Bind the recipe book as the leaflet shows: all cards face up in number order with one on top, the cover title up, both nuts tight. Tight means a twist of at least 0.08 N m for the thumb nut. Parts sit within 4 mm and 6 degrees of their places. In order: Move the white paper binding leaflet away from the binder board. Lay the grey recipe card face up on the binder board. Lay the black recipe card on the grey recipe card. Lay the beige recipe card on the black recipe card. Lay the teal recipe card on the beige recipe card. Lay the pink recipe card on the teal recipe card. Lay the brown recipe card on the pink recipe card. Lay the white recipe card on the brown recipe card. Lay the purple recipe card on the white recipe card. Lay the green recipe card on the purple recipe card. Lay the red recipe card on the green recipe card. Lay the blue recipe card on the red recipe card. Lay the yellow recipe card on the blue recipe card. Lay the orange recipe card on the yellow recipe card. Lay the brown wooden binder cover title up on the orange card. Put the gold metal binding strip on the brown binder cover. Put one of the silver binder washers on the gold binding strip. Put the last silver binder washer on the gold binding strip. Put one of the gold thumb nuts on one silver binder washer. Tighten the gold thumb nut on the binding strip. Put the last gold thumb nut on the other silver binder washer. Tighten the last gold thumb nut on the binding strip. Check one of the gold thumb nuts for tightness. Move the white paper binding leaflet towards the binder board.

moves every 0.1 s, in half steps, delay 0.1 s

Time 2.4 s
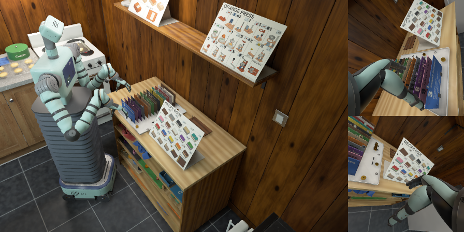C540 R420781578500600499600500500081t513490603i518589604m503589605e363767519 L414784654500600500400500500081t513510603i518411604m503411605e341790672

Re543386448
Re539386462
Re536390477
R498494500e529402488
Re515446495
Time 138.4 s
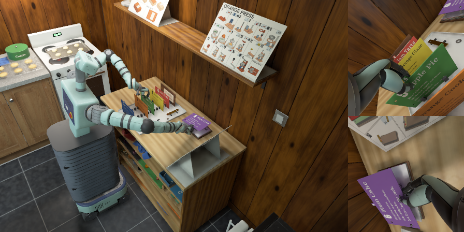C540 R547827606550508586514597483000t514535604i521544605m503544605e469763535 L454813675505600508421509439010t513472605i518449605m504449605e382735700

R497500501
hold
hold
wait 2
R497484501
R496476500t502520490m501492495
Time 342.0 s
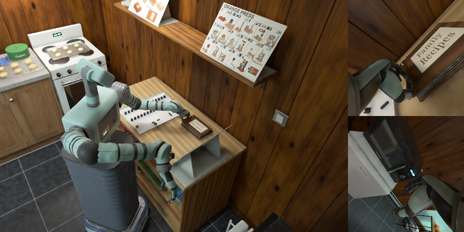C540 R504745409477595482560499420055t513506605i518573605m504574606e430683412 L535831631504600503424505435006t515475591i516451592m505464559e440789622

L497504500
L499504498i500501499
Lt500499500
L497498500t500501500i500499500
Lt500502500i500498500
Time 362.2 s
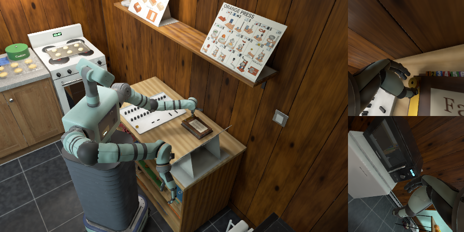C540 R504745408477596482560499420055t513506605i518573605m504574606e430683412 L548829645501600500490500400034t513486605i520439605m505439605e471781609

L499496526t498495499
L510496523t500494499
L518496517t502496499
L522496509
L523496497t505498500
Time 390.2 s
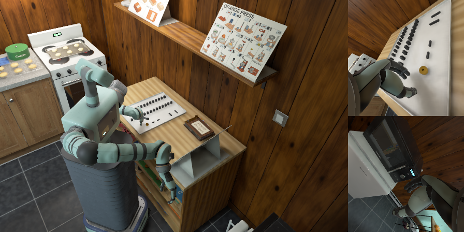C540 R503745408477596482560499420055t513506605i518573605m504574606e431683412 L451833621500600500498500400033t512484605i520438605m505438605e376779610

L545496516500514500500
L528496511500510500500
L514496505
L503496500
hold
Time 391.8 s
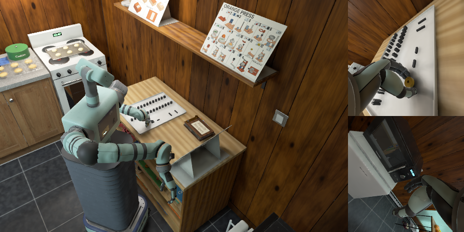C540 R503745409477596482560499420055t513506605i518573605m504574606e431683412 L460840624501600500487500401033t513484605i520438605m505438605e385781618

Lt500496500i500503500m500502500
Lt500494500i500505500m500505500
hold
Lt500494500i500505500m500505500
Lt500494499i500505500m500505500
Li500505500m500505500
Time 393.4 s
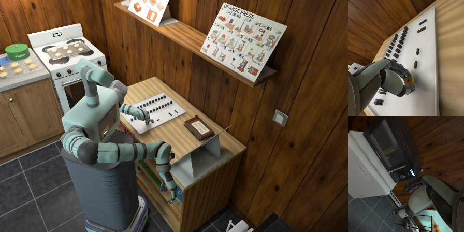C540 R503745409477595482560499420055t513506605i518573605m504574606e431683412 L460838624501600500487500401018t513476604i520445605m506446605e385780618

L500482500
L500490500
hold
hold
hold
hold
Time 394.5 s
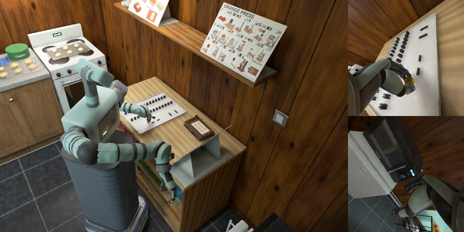C540 R503745408477596482560499420055t513506605i518573605m504574606e431683412 L464832625501600500487500401018t513476604i520445605m506446605e387782617

L558470516e557530502
L571470517e570534499
L578470516e582532498
L582474513e587528499
L584478511500502500500e589522498
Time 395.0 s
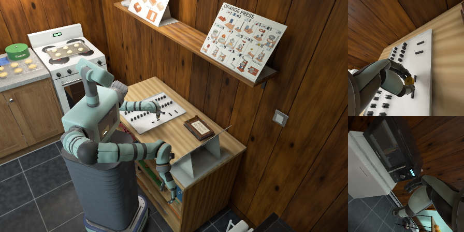C540 R503745409477596482560499420055t513506605i518573605m504574606e431683412 L483824629500600500487500401018t513476604i520445605m506446605e404790618

L586482507e590516497
L586486505e590508499
L585490503502502499500e588500501
L586490505e587492502
L588488503t502491498i499506498m499504498e587486502
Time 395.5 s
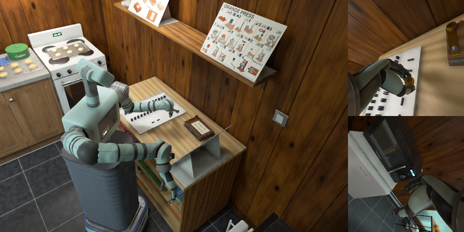C540 R504745409477595482560499420055t513506605i518573605m504574606e431683412 L508822631499600500486499401018t513476604i520445605m506446605e429794617

L586490500502502499500e584482499
L582492495e579480495
L577494492e574478494
L566498490
L553500487
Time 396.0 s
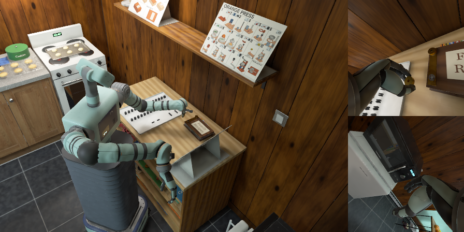C540 R504745409477595481560499420055t513506605i518573605m504574606e430683412 L531820631499600500485500401018t514476604i520445605m505446604e452789616

L539502485
L528502487
L514502489t500490498m500503500
L504504492
hold
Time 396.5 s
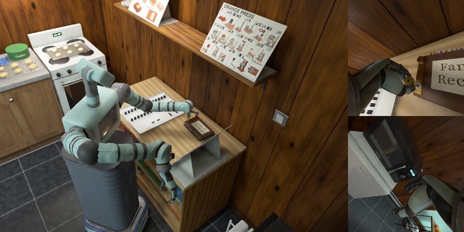C540 R504745409477595482560499420055t513506605i518573605m504574606e430683412 L540822628500600500485500401018t513476604i520445605m505446605e462786613

L499498498
L499496498
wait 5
L496496498
hold
hold
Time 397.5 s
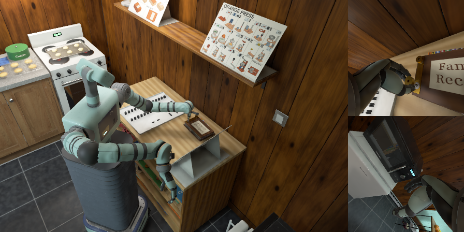C540 R504745409477595482560499420055t513506605i518573605m504574606e430683412 L540822627500600500485500401018t513476605i520445605m505446605e462786612

L497494500
hold
L497498500t500489497i499507498m500504498
L497502500t500488496m500505498
L496508501t500487496i499509498m500506498
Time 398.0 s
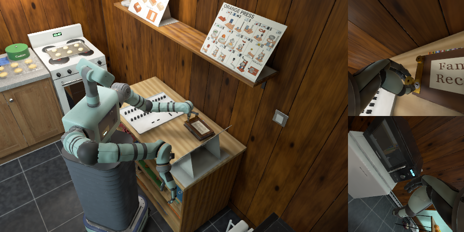C540 R504745409477595482560499420055t513506605i518573605m504574606e430683412 L540823627500600500485500401017t512476605i520445605m505446605e462786612

L494514502
L494516502
L496514501497500500500
L497512500
L497506500
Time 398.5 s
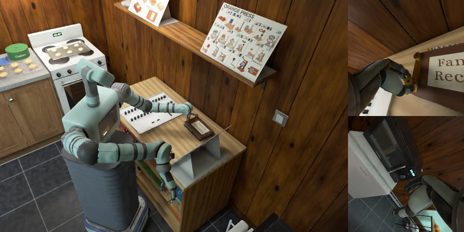C540 R504745409477595482560499420055t513506605i518573605m504574606e430683412 L539827628500600499485499401014t512474604i520447605m505448605e461787613

L497502500
Lt503490497i499508497m500505498
hold
L499498498
L499498498
hold
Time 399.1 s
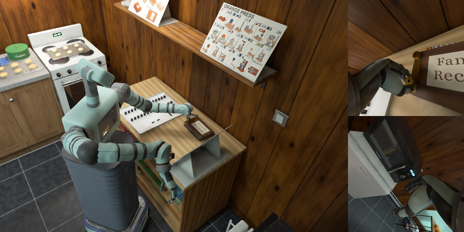C540 R503745409477596482560499420055t513506605i518573605m504574606e430683412 L539828628500600499485499401015t511475604i521447605m505448604e461787613

hold
Lt504486497m500504499
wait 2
L497498500500550500500t504482494i498511497m500507497e468478554
L497498500500590500500t503486496i498509498m500505498
L497498500500566500500t501495499i499503499m500502499
Lt499501500i500500499m500499500
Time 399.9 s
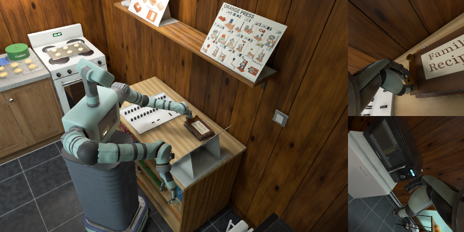C540 R503745409477596482560499420055t513506605i518573605m504574606e430683412 L539828628499600500448500414016t513475605i521445606m505448605e455782623

Lt499502500i500500499m500498500
Lt499502500i500499500m500498500
Lt500503500i500498500m500497500
Lt500506500i500494500m500494500
Lt501505500i500494500m500493500
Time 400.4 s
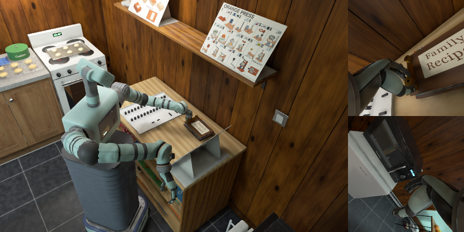C540 R504745408477595482560499420055t513506605i518573605m504574606e431683412 L540828628499600500445499417022t512478605i521443605m505445605e453781625

Li500497500
Lm501498500
hold
L504496505
L506494511i499500500
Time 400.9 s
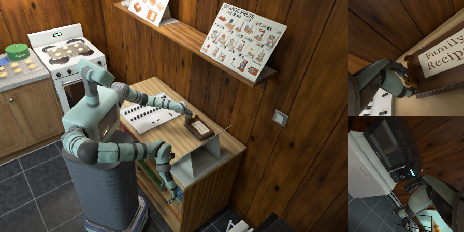C540 R504745409477595482560499420055t513506605i518573605m504574606e430683412 L539828628499600499445499417031t512483605i521439605m506439605e453781625

L497492515502496499500t500499500
L487494520502488499500
L488496524500486500500
L497498525500486500500t500497499
L505498524500486500500t501496499e516494498
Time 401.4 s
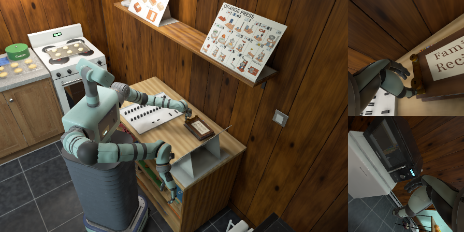C540 R503745408477596482560499420055t513506605i518573605m504574606e430683412 L539828633500600500451499413033t512485605i520439605m506439605e453780626

L515496519500486500500t502496499
L520496510502486499500
L520496500502486499500
L518496491500486500500t503499500
L515496483500484500500t503501500
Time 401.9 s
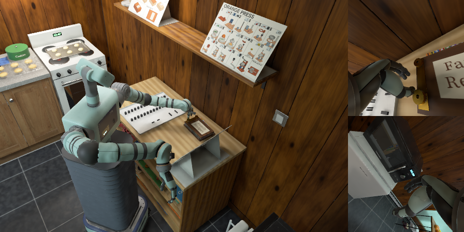C540 R504745409477595481560499420055t513506605i518573605m504574606e431683412 L543828637500600500464500407027t511479604i520439605m506439605e459780623

L507496477502484499500t503503501
L499496473502486499500t503504501
L489498473500486500500t502506501
L482498476500486500500t500507501
L475498484500486500500t498507501
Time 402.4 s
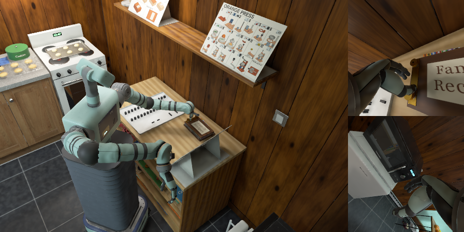C540 R504745409477595482560499420055t513506605i518573605m504574606e430683412 L544828631500600500477500403027t517479604i520439605m506439605e463782616

L471496492500488500500t496506501
L471496502500492500500t495504500
L473498511t495501500
L482496519t496499500e488494517
L491496524t497497500
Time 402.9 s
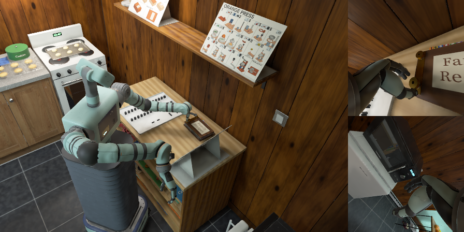C540 R503745409477596482560499420055t513506605i518573605m504574606e430683412 L537828631500600499485499401035t512486605i520439605m506439605e459786615

L501498524t500497500
L510498523t501496500
L518496514t502496500
L522496506t504496500
L525496496
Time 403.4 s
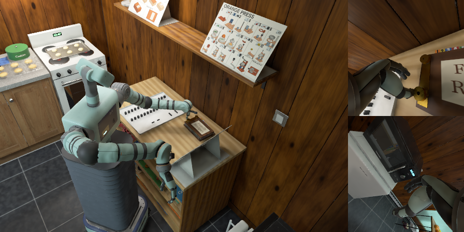C540 R503745409477595482560499420055t513506605i518573605m504574606e430683412 L539828637500600499485499401032t508483605i520439605m506439605e460783618

L523496487t506499500
L516496478t506502500
L507498472t504504500
L495498471t502506500
L485496474t500507501
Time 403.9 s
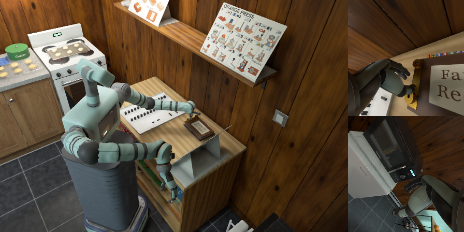C540 R504745409477595482560499420055t513506605i518573605m504574606e430683412 L544828633500600499485499401027t516478604i520439605m506439605e465782615

L477494483t498504501
L473498491t497503501
L471498502t496501500
L474496512t496499500
L483496521t497498499e489494518
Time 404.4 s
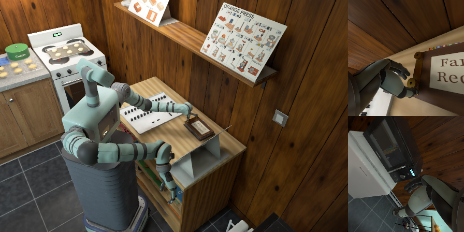C540 R503745408477596482560499420055t513506605i518573605m504574606e430683412 L538828630500600499485499401034t514485605i520439605m506439605e460786614

L491498524t498496499
L501498524
L510496523t500495500
L519496515t501497500
L523496507t503497500
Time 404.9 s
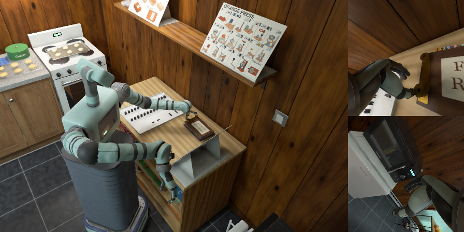C540 R503745409477595482560499420055t513506605i518573605m504574606e430683412 L538828637500600499485499401031t509483604i520439605m506439605e459784618

L522496496
L522496486t505500500
L516498478t505502501
L507498472t504505501
L495498471t503506501
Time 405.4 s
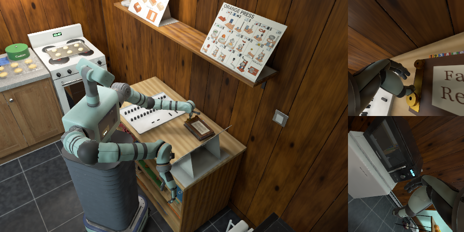C540 R504745409477595481560499420055t513506605i518573605m504574606e431683412 L544828635500600499485499401025t514477603i520439605m506439605e465782616

L484498472t501507501
L475496481t499507501
L473496491t497505501
L472498503t496503501
L474496512t496500500e482500516
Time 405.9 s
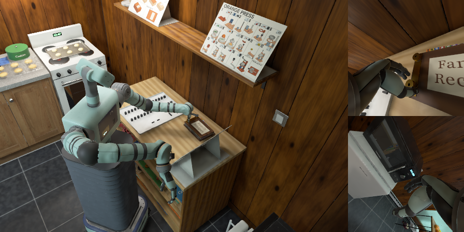C540 R503745408477596482560499420055t513506605i518573605m504574606e430683412 L540828630500600499485499401034t515485605i520439605m506439605e462785614

L482496519t497497500
L491498524
L501498524t500496499
L510496523t501495499
L519496515
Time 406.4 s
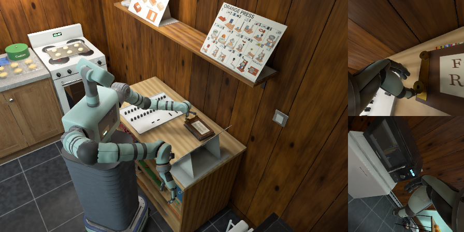C540 R503745409477596482560499420055t513506605i518573605m504574606e430683412 L537829635500600499485499401033t510485605i520439605m506439605e458784618

L525498506t503496499
L524496495t505498500
L522496486
L516498478t505503501
L507498472t503505501
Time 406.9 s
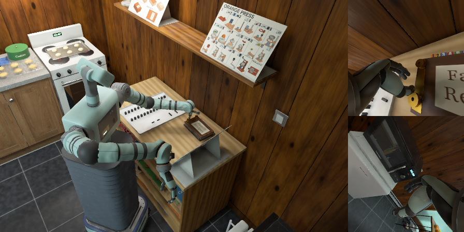C540 R504745409477595481560499420055t513506605i518573605m504574606e431683412 L544829636500600499485499401025t513477603i520439605m506439605e464782616

L494496472t502506501
L483496475t500506501
L477496483t498506501
L472498489t496505501
L469498499t495504500
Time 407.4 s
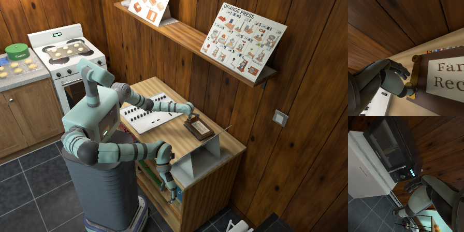C540 R504745409477595482560499420055t513506605i518573605m504574606e430683412 L541829630500600499485499401031t518483605i520439605m506439605e463784614

L469496509t494501500e477504515
L477496520
L488498527t499498500
L502498529t501497500
L512496526
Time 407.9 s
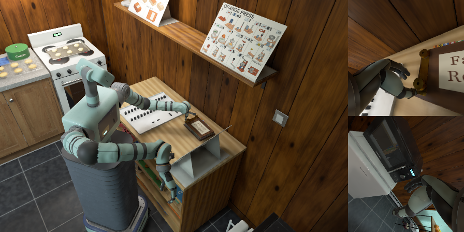C540 R503745409477596482560499420055t513506605i518573605m504574606e430683412 L536829633500600499485499401033t512485605i520439605m506439605e457785618

L522496516
L526496505
L527496492
L523496485
L512496486t504504500
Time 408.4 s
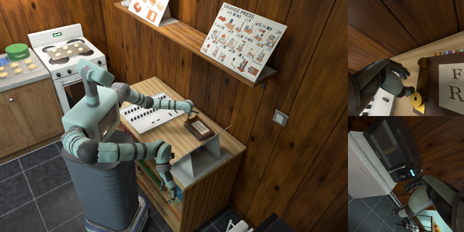C540 R503745409477595481560499420055t513506605i518573605m504574606e430683412 L542829637500600499485499401027t511478604i520439605m506439605e463782617

hold
L499496496t502506500
hold
Lt500506501
Lt499506501
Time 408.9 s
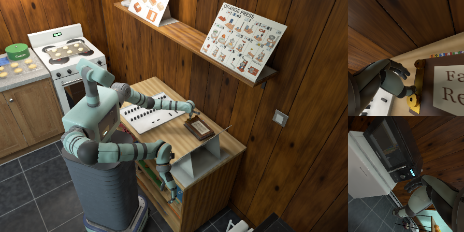C540 R504745409477595482560499420055t513506605i518573605m504574606e430683412 L544829636500600499485499401029t515480604i520439605m506439605e465782616

L496496495
L499498486t498506501
L501498474t497506501
L494496472
L485496474t496505500
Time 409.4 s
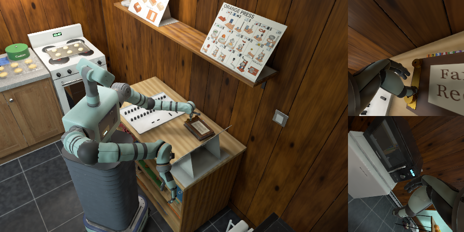C540 R504745409477595481560499420055t513506605i518573605m504574606e430683412 L544829633500600499485499401032t515483605i520439605m506439605e465782615

L477496483t495503500
L472498489e479510506
L470498500t499497499
L472496509t501496499
L479496519t502496499
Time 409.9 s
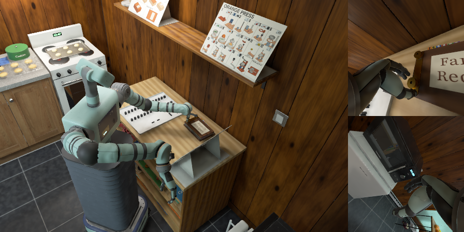C540 R503745409477596482560499420055t513506605i518573605m504574606e430683412 L538829630500600500485500401034t511486605i520439605m506439605e460785615

L488498527
L500496530t501499500
L512496526
L522496516
L526496505
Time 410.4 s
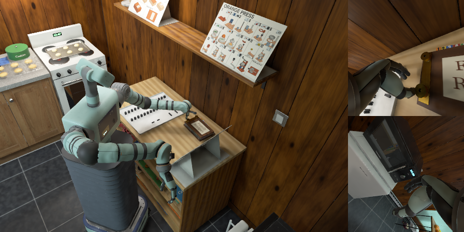C540 R503745409477596482560499420055t513506605i518573605m504574606e430683412 L538829637500600499485499401031t511482604i520439605m506439605e459784618

L525496493t503500501
L524496482
L516496475t504503501
L507498472t503506501
L495498471t502507501
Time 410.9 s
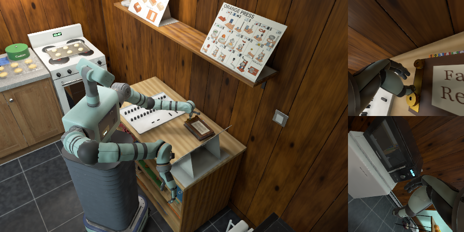C540 R504745409477595481560499420055t513506605i518573605m504574606e431683412 L544829635500600499485499401026t514477604i520439605m506439605e465782615

L484496472t500507501
L475496481t498507501e484510502
L473496488t496505500
L476496491t496502500
L483498491t497499499
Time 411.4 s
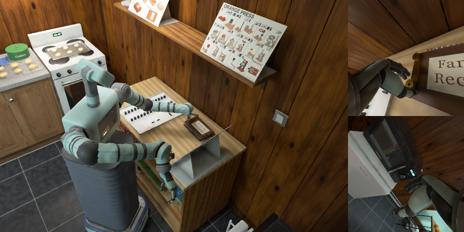C540 R503745409477596482560499420055t513506605i518573605m504574606e430683412 L540829629500600500485500401034t514486605i520439605m506439605e462785614

L491498494t499497499
Lt500496499
Lt500497500
hold
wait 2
L503496498
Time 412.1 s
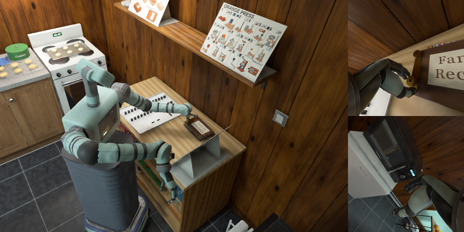C540 R504745409477595482560499420055t513506605i518573605m504574606e430683412 L538829628500600499485499401031t513482604i520439605m506439605e460786614

L506498495t500498500i500502500m500502500
L505498496t500495500i500504500m500505500
hold
Lt500496500i500504500m500505500
Lt500496500i500504500m500505500
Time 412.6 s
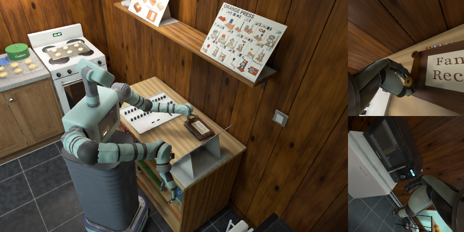C540 R504745409477595482560499420055t513506605i518573605m504574606e430683412 L540829628500600499485499401024t513478604i520442605m506443605e461786614

Lt500501500i500504500m500505500
L497496500500504500500i500504500m499500500
L497496500500526500500t500494499i500501500m499502499
L499496498500550500500t501485496i499504498m499505497
L497496500500562500500t502478493i499509497m500510496
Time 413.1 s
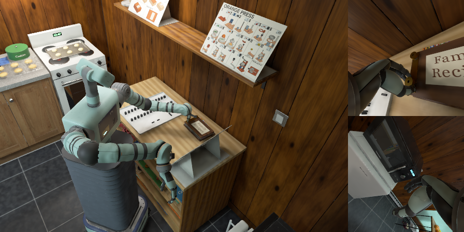C540 R504745409477595482560499420055t513506605i518573605m504574606e430683412 L540829628500600500471500404020t513478605i520445606m505446605e459785616

L496496501499564498500t502479493m500510496e464464562
L496496501499564498500t501479493i499509497m500510496
L497496500499564498500t500480493
L497496500500562500500
L498494501500562500500
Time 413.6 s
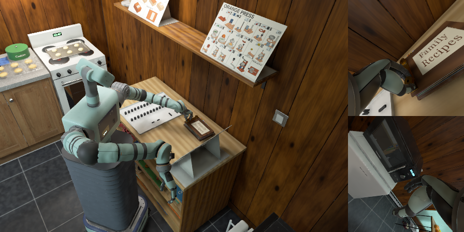C540 R503745409477595482560499420055t513506605i518573605m504574606e430683412 L540829628500600500422500437016t515475604i520446605m505446605e450776631

L497494502499564498500
L496496501499564498500
L496496501498564501500
L496496501498564501500
L496496501499562498500t499481493m500511496
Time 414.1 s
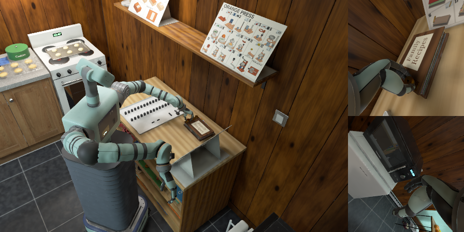C540 R504745409477595482560499420055t513506605i518573605m504574606e430683412 L539829628499600500400499493016t514474604i520446605m505446605e447764641

L497496502500562500500
L497496502500562500500
L497496502500562500500
L498496501500564500500
L498496501497560500500
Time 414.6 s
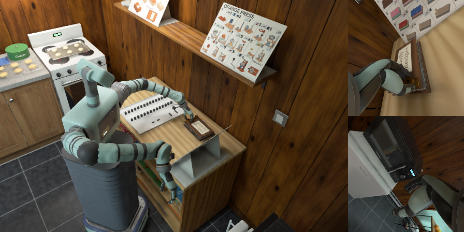C540 R504745408477596482560499420055t513506605i518573605m504574606e430683412 L539829628500600501410499544016t514474604i520446605m506445605e452759641

L497496500497538500500
hold
Lt498485495i499508498m499511496
Lt498483494i499509497m499512495
Lt498482493i498510497
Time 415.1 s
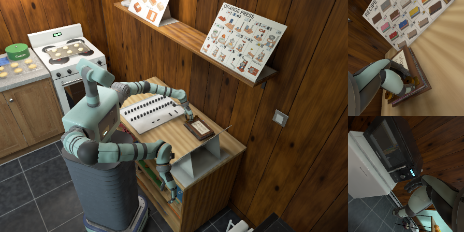C540 R504745409477595482560499420055t513506605i518573605m504574606e430683412 L539829628500600499427500568016t514474604i520446605m506445605e456763638

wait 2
Lt500491498i499505499m499507498
Lt501500500i501500500m500501500
Lt500501500i501499500m500499500
Lt500501500i500498500m500498500
Lt500502500i500498500m500498500
